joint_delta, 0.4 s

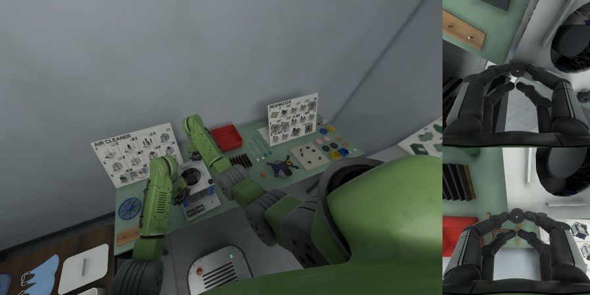R joints -12 27 24 50 139 119 57, 624 -83 173, 7 0 -100, -8 100 0, 24, tips 18 -19 145, 18 21 146, -18 9 145, -18 -9 145. L joints -21 -25 68 62 132 136 -91, 420 56 173, -6 -4 -100, 48 -88 1, 22, tips 20 21 146, 18 -17 145, -18 -10 146, -18 7 146. Torso joints 848. Base. Head -21 52. Camera 106 -26 888, 58 -22 -79, -35 -94 0

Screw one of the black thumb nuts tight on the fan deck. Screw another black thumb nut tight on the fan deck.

R500500500500500499500513t500494501i500506501m500516501r500483501 L500500500500500500500516t498507501i500491501m500485501r500518500 B500500500
